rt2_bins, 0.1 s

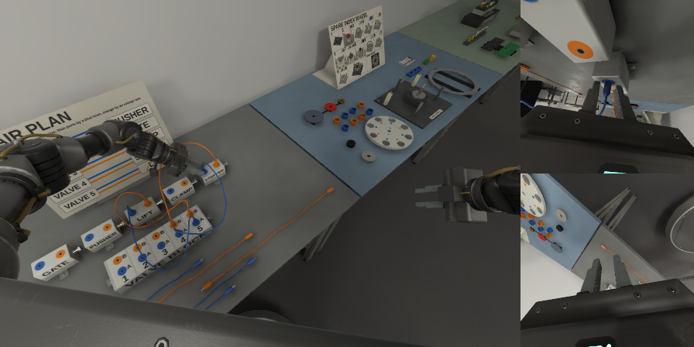R 471 -345 248, 41 28 -87, -89 -6 -45, 22. L 610 296 70, 20 -68 -71, 96 28 0, 26. Base. Camera 123 10 752, 59 8 -81, 14 -99 0

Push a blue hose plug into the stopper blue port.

0 128 128 128 128 128 128 203 128 128 128 128 128 128 203 128 128 128
